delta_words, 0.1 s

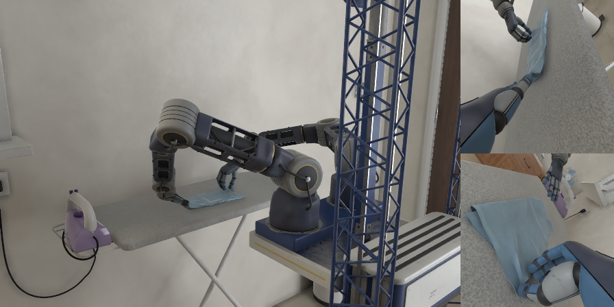R -18 601 1757, -16 98 5, -82 -11 -56, 17, tips 12 23 105, 18 53 106, 3 52 105, -11 52 103. L -221 596 1448, -25 96 16, -23 10 -97, 25, tips 47 -87 62, 22 -120 82, 4 -129 85, -15 -121 82. Camera 1498, 0 25 97, 100 0 0

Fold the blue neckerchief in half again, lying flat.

R right 1 up 7 away 1 tipaway 2 tipleft 1 close 3t500503499i500499500m500500500r500500500 L right 0 close 1t500500500i500500500m500500500r500500500
